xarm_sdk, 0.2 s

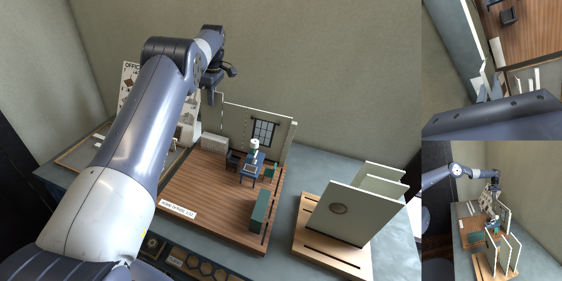R 737 107 234, 0 0 -100, -100 4 0, 5. Base. Camera 62 -156 660, 71 28 -65, 37 -93 1
arm.set_servo_cartesian([736.8, 106.6, 234.0, 179.9, -0.2, -92.2])
arm.set_gripper_position(41)
base.move(0.0, 0.0, 0.0)

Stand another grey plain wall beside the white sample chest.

arm.set_servo_cartesian([736.8, 105.1, 234.0, 179.9, -0.2, -92.2])
arm.set_gripper_position(2)
base.move(0.0, 0.1, 0.0)
